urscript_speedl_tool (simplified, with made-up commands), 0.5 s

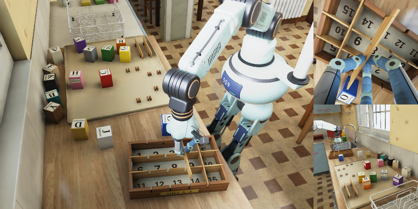R 85 661 501, 9 99 -6, -99 8 -11, 0, tips 0 -9 146, 6 5 145, -3 5 145. Base. Camera 764, 0 68 73, 100 0 0

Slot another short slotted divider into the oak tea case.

speedl(in_tool([-0.001, -0.004, 0.007, -0.11, 0.05, 0.06]), a=5)
rq_move(192)
set_thumb([0.000, 0.000, 0.000])
set_index([0.000, 0.000, 0.000])
set_middle([0.000, 0.000, 0.000])
set_base([0.000, 0.000, 0.000])
